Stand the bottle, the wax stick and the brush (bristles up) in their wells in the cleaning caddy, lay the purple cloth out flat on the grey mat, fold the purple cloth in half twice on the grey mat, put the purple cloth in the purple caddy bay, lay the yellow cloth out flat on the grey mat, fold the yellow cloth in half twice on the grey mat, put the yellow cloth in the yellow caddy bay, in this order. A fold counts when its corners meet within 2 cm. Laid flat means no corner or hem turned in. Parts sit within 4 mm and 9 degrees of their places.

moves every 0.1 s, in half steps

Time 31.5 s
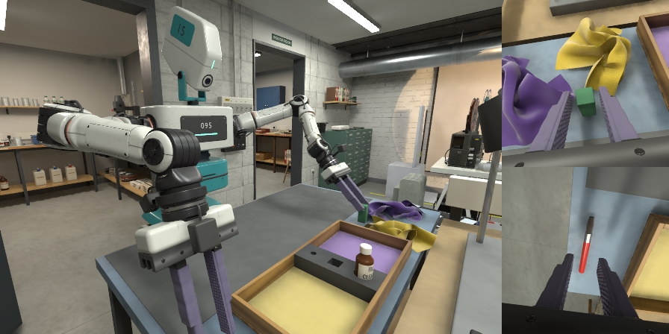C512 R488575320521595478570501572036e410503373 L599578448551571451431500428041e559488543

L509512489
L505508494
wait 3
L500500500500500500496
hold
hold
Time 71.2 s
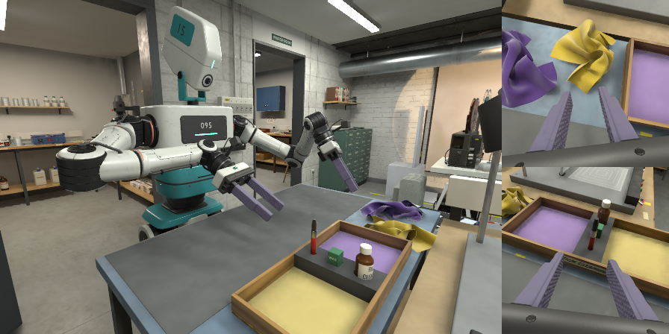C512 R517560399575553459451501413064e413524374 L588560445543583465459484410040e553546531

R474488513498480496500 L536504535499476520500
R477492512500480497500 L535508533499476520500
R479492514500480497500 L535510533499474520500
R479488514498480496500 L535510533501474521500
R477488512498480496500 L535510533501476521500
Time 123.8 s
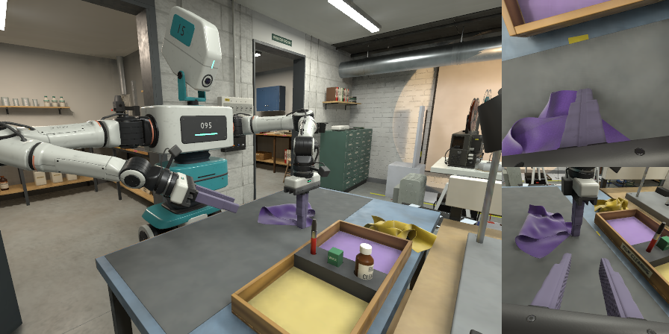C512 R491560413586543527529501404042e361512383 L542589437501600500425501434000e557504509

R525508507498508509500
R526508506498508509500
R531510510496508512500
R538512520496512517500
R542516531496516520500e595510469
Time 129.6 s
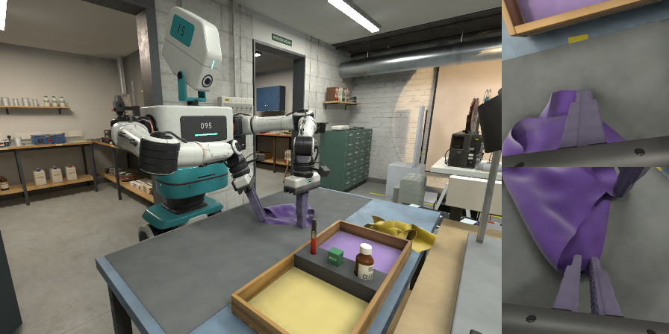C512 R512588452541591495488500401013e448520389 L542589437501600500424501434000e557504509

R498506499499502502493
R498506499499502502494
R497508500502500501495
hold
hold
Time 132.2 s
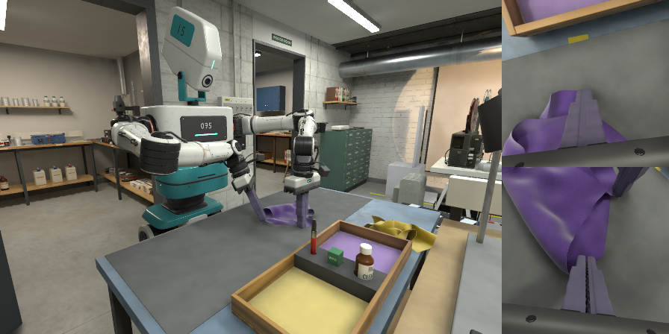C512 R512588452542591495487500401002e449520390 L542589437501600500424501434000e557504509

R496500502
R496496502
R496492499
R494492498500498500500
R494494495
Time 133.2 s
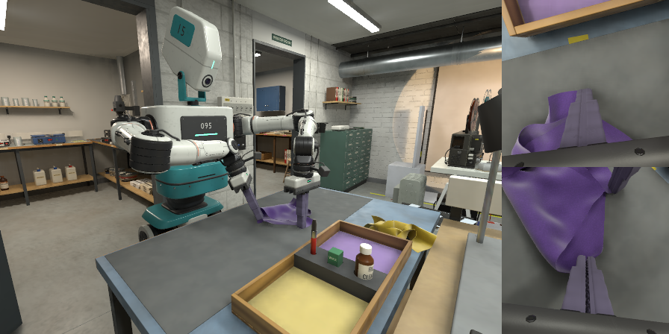C512 R509586449541591496491500400002e445519387 L542589437501600500424501434000e557504509

R495498491
R495498491500496500500
R495500491500496500500
R493500489502496501500
R493498489
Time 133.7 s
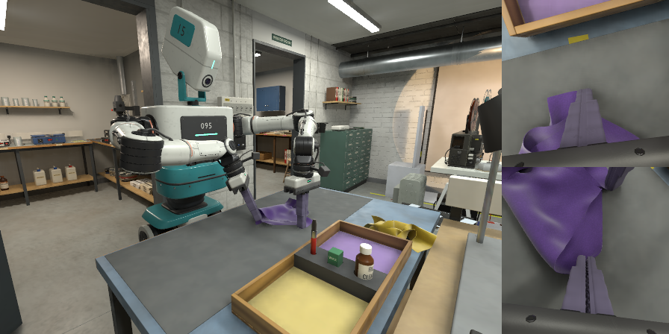C512 R507586447541591498495500400002e441518384 L542589437501600500424501434000e557504509

R495498491500496500500
R495498491
R493500489500496500500
R492500491500496500500
R495500491500496500500
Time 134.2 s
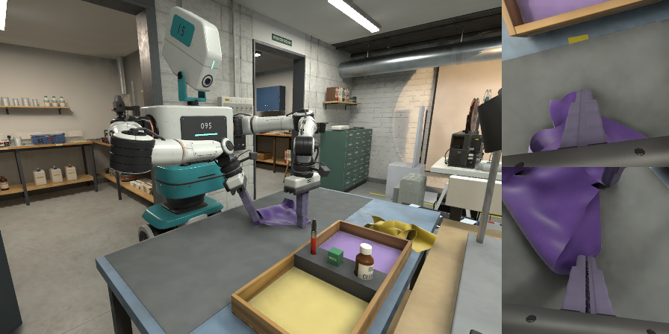C512 R505586444541591500499500400002e437518382 L542589437501600500424501434000e557504509

R495498491500496500500
R495498491500496500500
R495498491500496500500
R495500491499496502500
R495500491499496502500
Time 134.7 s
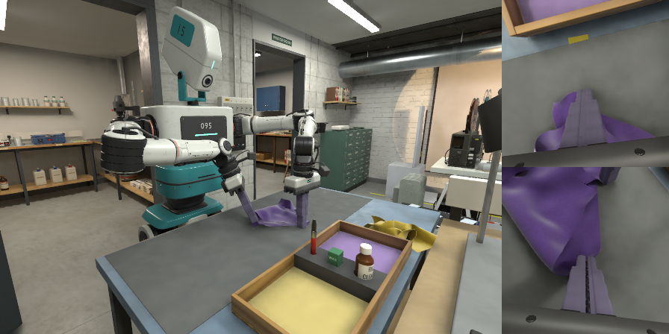C512 R504585441541591501502500400002e433517380 L542589437501600500424501434000e557504509

R495498491500496500500
R495498491
R495500491500496500500
R495500491
R495500491500496500500
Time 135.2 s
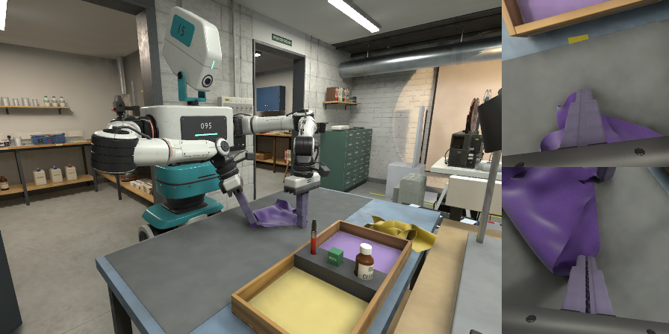C512 R503585439541591502505500400002e430516378 L542589437501600500424501434000e557504509

R495500491500496500500
R495500491500496500500
R495498491500496500500
R495498491500496500500
R495498491500496500500
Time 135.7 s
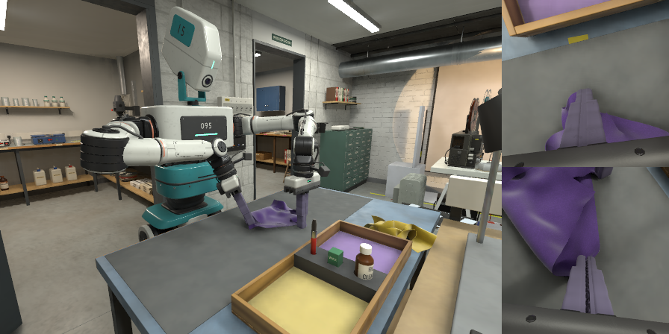C512 R501585436541591504509500400002e425516376 L542589437501600500424501434000e557504509

R495500491500496500500
R495500491500496500500
R495498491500496500500e490488497
R495498491
R495498491500496500500
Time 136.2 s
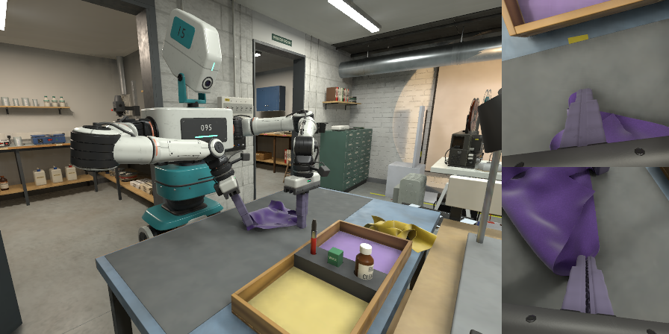C512 R500584434541591505513500401002e422514375 L542589437501600500424500434000e557505509

R496498492
R495500491500496500500
R495500491499496502500
R495500491499496502500
R496500489500496500500
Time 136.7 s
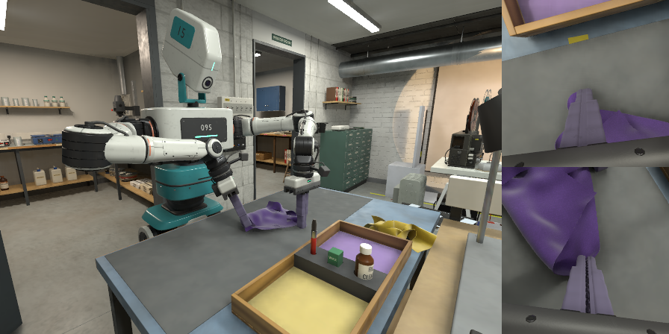C512 R498584431541591506517500401002e418514374 L542589437501600500424501434000e557505509

R496498489500496500500
R495498491500496500500
R495498491500496500500
R494498492
R495498491500496500500
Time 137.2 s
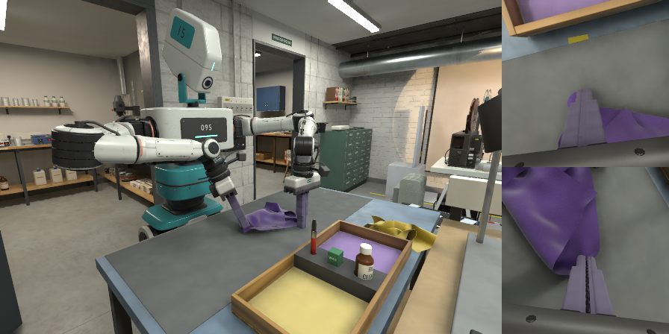C512 R497584429540591508519500402002e414513373 L542589437501600500424501434000e557505509

R495498491500496500500
R495498491500496500500
R494498492500496500500
R494500492500496500500
R495500491500496500500
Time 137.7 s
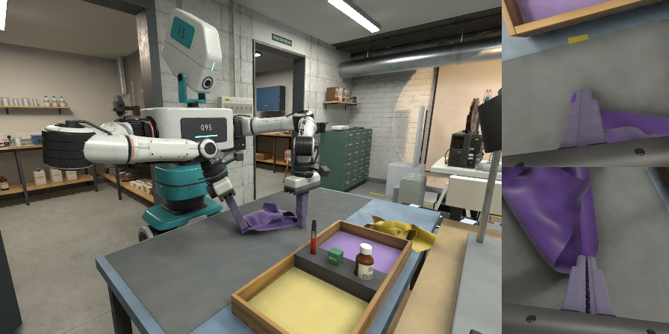C512 R495583426540591510523500403002e410513373 L542589437501600500424500434000e557505509

R495500491500496500500
R496498489500496500500
R494498488500496500500
R493498489500496500500
R494500492
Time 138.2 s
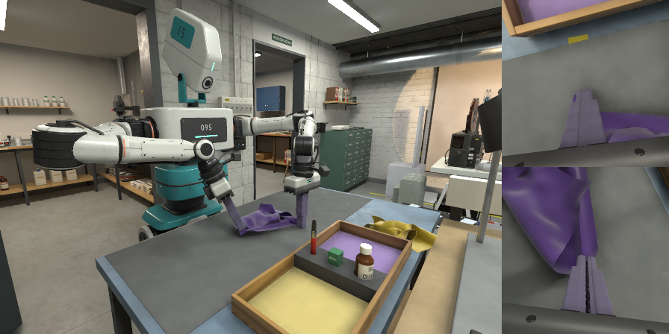C512 R494583423540591511527500404002e406513372 L542589437501600500424501434000e557505509

R495500491499496502500
R495500491
R494498492500496500500
R494498492e487492500
R495500493500498500500
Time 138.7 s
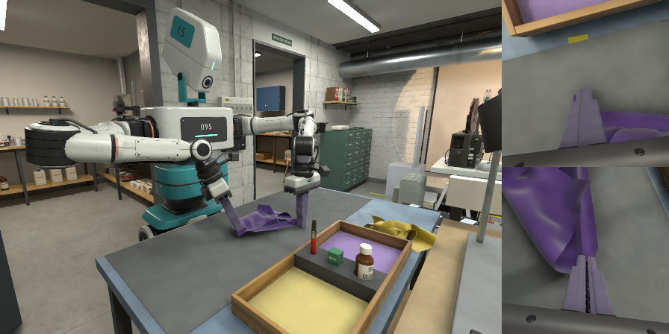C512 R492583421540591512530500404002e403512372 L542589437501600500424501434000e557505509

R498500496500498500500
hold
R500500500
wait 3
L500498500
L500494500
L500488500
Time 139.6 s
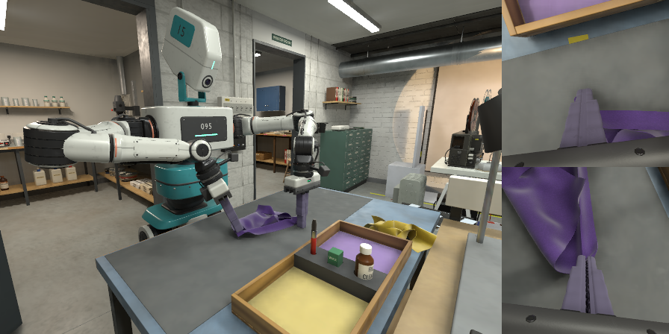C512 R492583421540591512530500405002e402512372 L542589437501600500424501434000e557504509

L500482500
L502476501
L503472503
L505468504
L505464504
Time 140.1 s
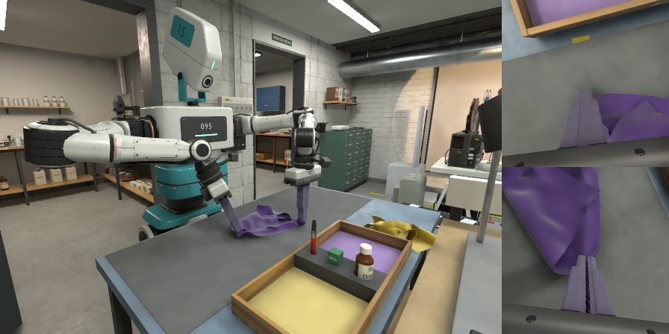C512 R492583421540591512530500405002e402512372 L543582438501600500424501435000e557501511

L505464504e499478507
L505470507
L503478505
L503486503
hold
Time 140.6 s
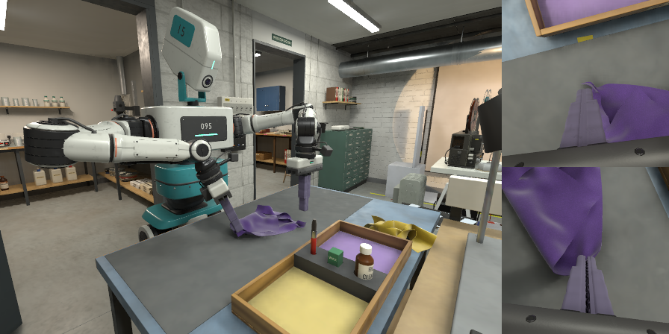C512 R492583421540591512530500405002e402512372 L544574439501600500424500434000e557497513

hold
L500500500
hold
L500500500500500500540
L500500500500500500540
L500500500500500500540
L500500500500500500540
L500500500500500500540
L500500500500500500529
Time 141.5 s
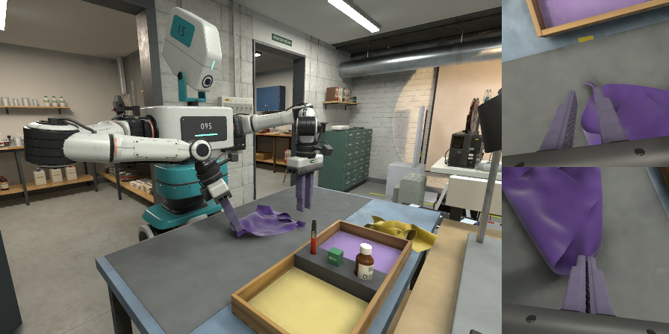C512 R492583421540591512530500405002e402512372 L544574439501600500424501434036e557497513

hold
hold
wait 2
L500500500500498500486
L500502500500494500500
L500502500500486500500
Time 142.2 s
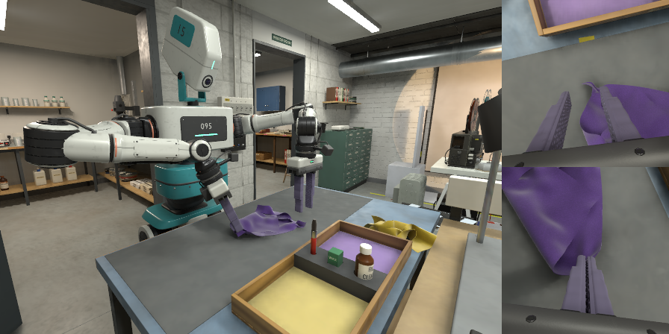C512 R492583421540591512530500405002e402512372 L544574439501600500426500433044e557497513

L500504500500480500500
L498506499500474500500
L498506499500472500500
L500506497500470500500
L500506497500468500500e498494496
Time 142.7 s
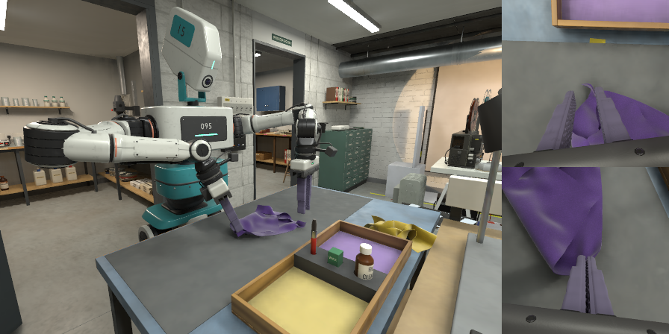C512 R492583421540591512530500405002e402512372 L544576438500600500445500417030e557498512

L498506499500470500500
L498506499500470500500
L500508500500470500500
L501508498500470500500
L501506498500468500500
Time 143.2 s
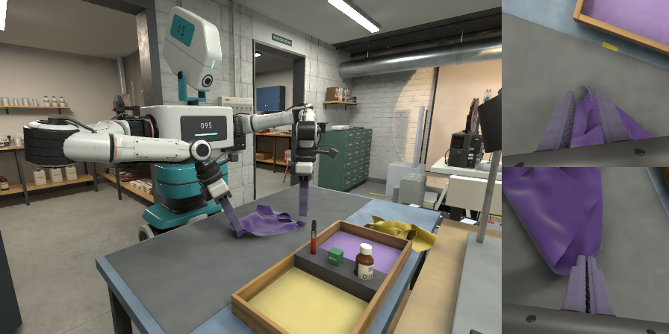C512 R492583421540591512530500405002e402512372 L544578438500600500474501403030e557498511

L500506500500468500500
L500508500500470500500
L500508500500470500500e498496499
L500506497500470500500
L500504497500470500500
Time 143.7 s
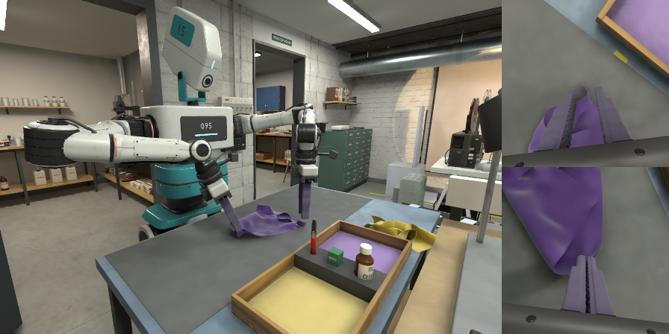C512 R492583421540591512530500405002e402512372 L544580438500600501504501400030e557498511

L498504499500474500500
L500504500500480500500
L500504500500486500500
L501502498500490500500
hold
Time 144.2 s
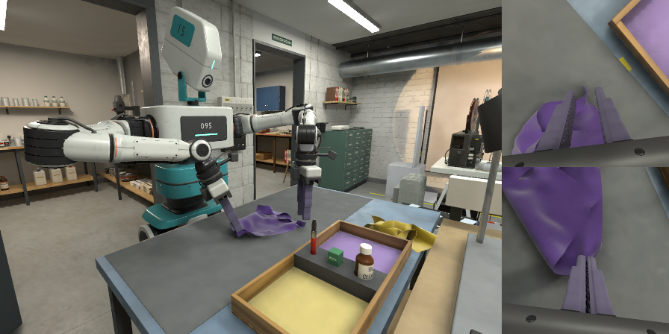C512 R492583421540591512530500405002e402512372 L544580438500600500519500402030e556498510

hold
hold
L500504500
L497508500
L497510500
L498510499
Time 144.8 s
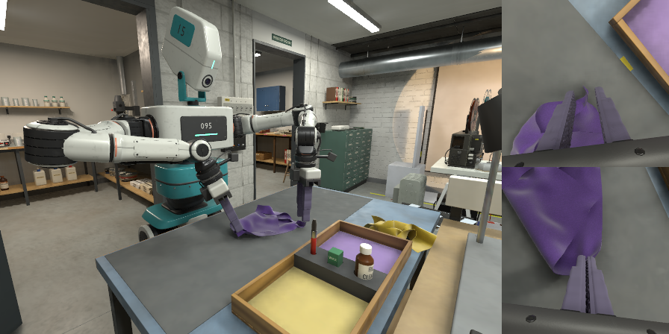C512 R492583421540591512530500405002e402512372 L544582438500600501519501402030e557499510

L498510499
L498510499
L498512499
L498512499
L497510500
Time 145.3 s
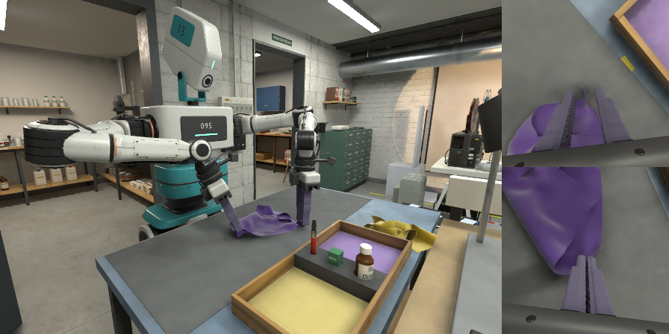C512 R492583421540591512530500405002e402512372 L544585437500600501519501402030e556501509

L497510500
L497512500
L498510499e498498496
L500508497
L501506498
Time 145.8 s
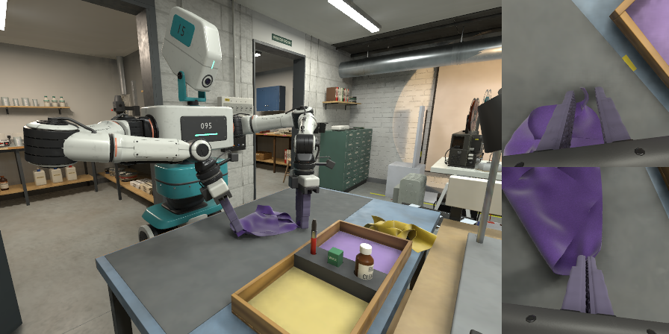C512 R492583421540591512530500405002e402512372 L543588437500600501519501402030e556501508

L499508502
L499508502
L500508500
L500508500
L500508500
L500500500
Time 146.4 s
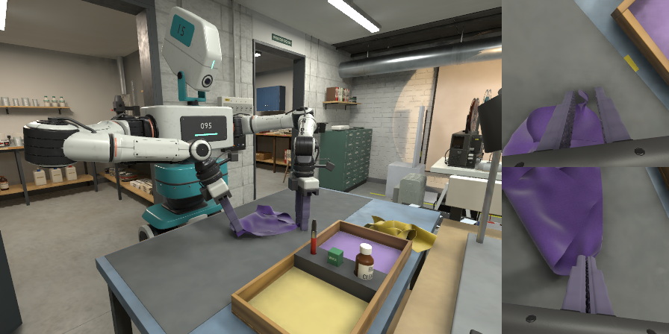C512 R492583421540591512530500405002e402512372 L543589437500600500519500402030e556502508

hold
hold
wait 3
L500500500500500500470
hold
hold
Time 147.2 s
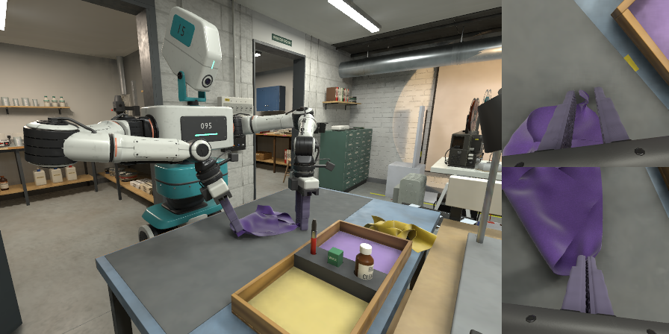C512 R492583421540591512530500405002e402512372 L543589437500600501519501402028e556502508

hold
hold
L500502500
L500504500
hold
L500506500
L500504500
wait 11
R500496500 L499500502
R500492500500498500500 L497494503500498500500
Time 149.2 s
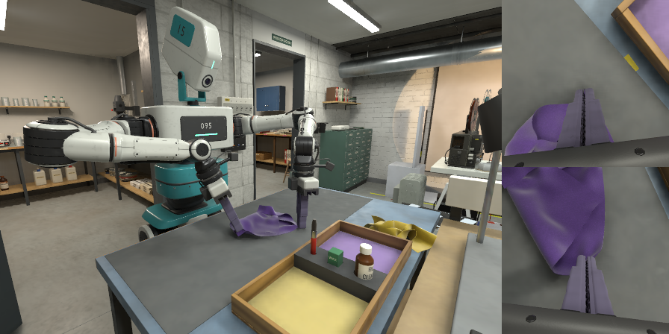C512 R492582421540591513531500405002e402511372 L543589437500600501520501402002e556502508

R500486500 L496482505
R497480500500496500500 L495472503500496500500
R497472500500494500500 L493462505500494500500
R497464500500492500500 L491454508500492500500
R497458500500490500500 L487448513500490500500
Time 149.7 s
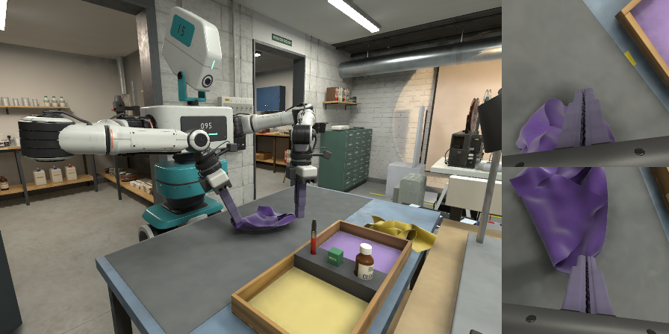C512 R491576421539591514535500406002e401509372 L541581439500600500524500403002e557498511

R494454501500490500500 L485444516500490500500e499466514
R492454501500490500500 L483444517500490500500
R489454504500488500500 L480448518502490501500
R488454506499488502500 L478450521502488501500
R489452504499488502500 L474448523502488501500
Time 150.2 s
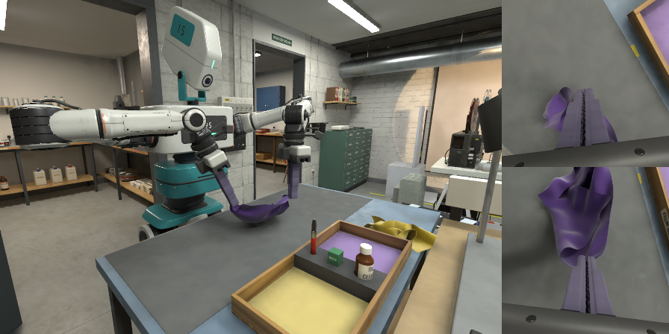C512 R489563421538591518544499410002e398503373 L536566443500600500534500406002e556490516

R486452504502488501500 L474448525500488500500
R483454505502488501500 L473448527500488500500e494468521
R485454506500488500500e489478504 L473448527502488501500
R485452506500488500500 L475448524502488501500
R485452506500488500500 L474448525502488501500
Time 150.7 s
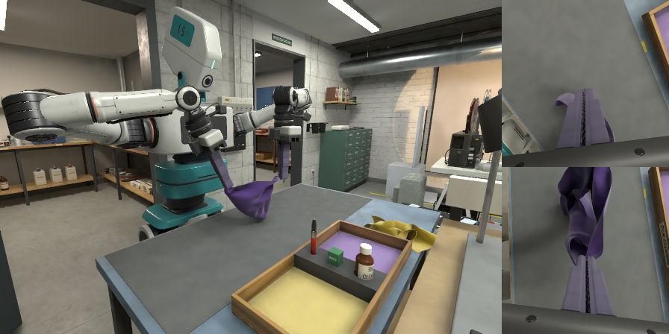C512 R485549423535591522554500416002e395498373 L529551451500600500544500410002e555482521

R485452506500488500500 L474448525502488501500
R484452507500488500500 L471448526500490500500
R484452510500488500500 L471450526500490500500e487468516
R483454512499490502500 L469452526502490501500
R483454515499490502500 L469452526502490501500
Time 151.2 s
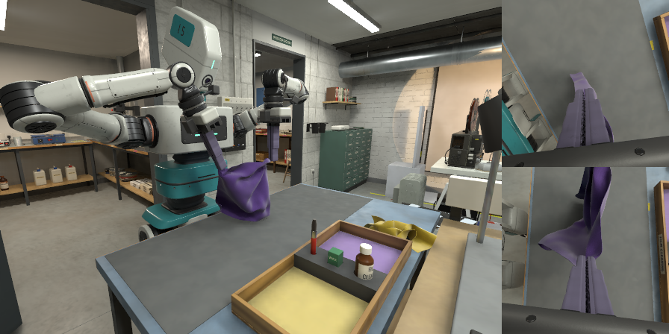C512 R480536425533591525563499422002e394494374 L521537458500600500554500416002e552474526

R482454516502490501500 L470452527502490501500
R480454515502490501500 L470452527500492500500
R480458512500490500500 L473456524500492500500
R483462512500492500500 L477460522502494501500e484476513
R487472507500494500500 L480470518502494501500
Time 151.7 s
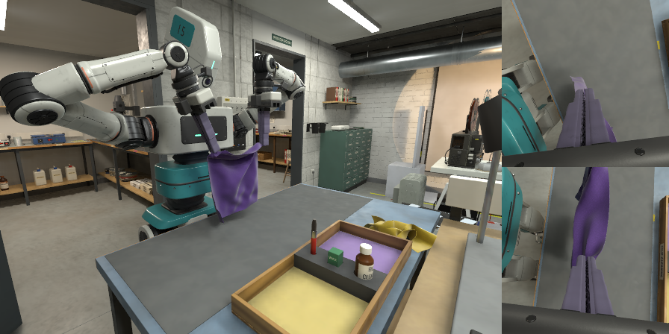C512 R474523429530591528570499428002e394490375 L512523465500600500560500420002e549468530

R491478505500494500500e497486503 L484478513
R493486505 L490486510500498500500
R497492503500498500500 L493492505
R499496502
L500498500
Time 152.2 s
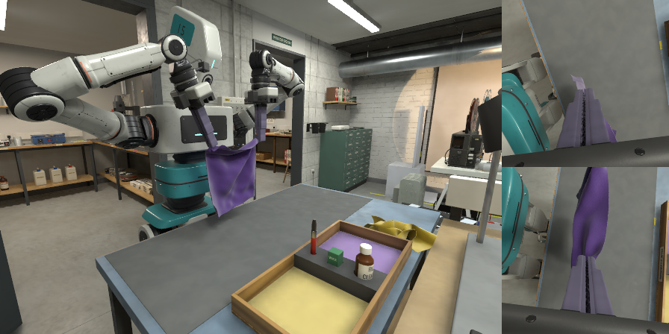C512 R473520430529591529571499430002e393488376 L510520467500600500562500421002e547465531

hold
hold
hold
hold
hold
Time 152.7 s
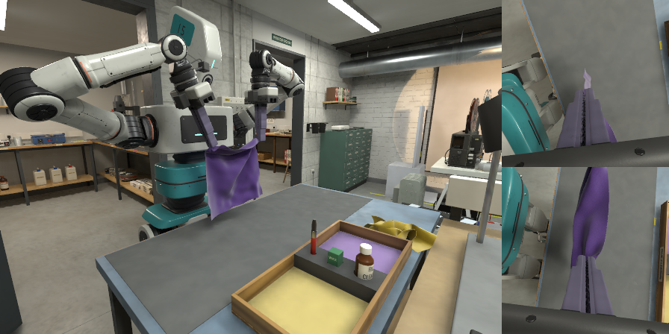C512 R473520430529591529571499430002e393488376 L510520467500600500561500421002e547465531

hold
hold
hold
hold
hold
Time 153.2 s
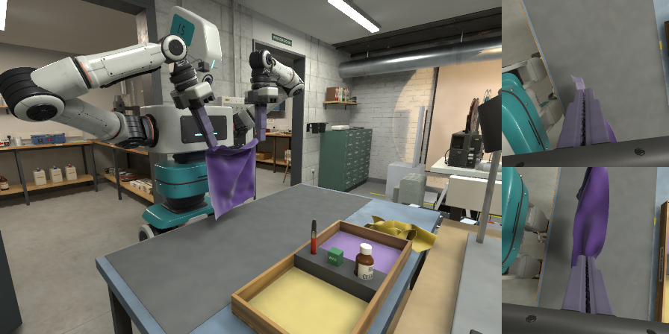C512 R473520430529591529571499430002e393488376 L510520467500600500561500421002e547465531

hold
hold
hold
hold
hold
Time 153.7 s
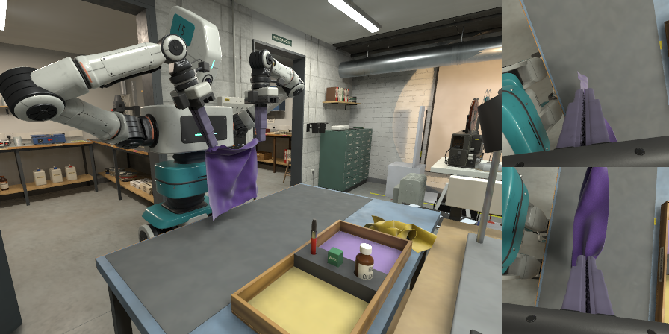C512 R473520430529591529571499430002e393488376 L510520467500600500561500421002e547465531

hold
hold
hold
hold
hold
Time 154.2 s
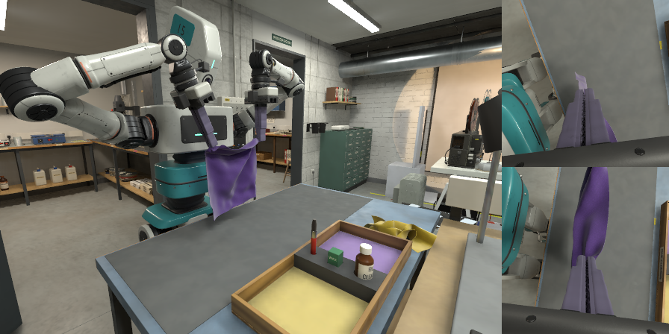C512 R473520430529591529571499430002e393488376 L510520467500600500561500421002e547465531

hold
hold
hold
hold
hold
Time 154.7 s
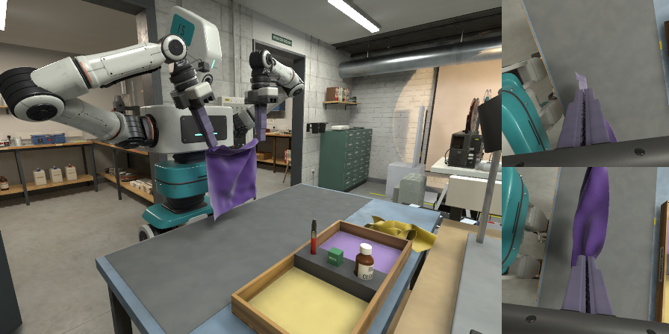C512 R473520430529591529571499430002e393488376 L510520467500600500561500421002e547465531

hold
hold
hold
R499504502 L499502502
R496506505 L497504503
R492512506 L496508505
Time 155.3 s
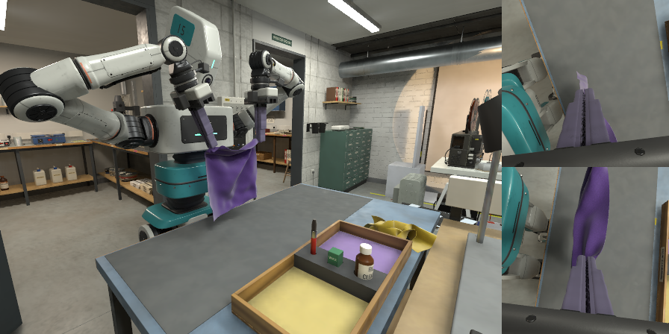C512 R473521430529591529572499430002e393488376 L510521467500600500561500421002e548465531

R489518507502500501500 L497512507
R485526509 L497518507
R486530511500498503500 L497522507
R490532510 L500524503
R496532502 L506524499
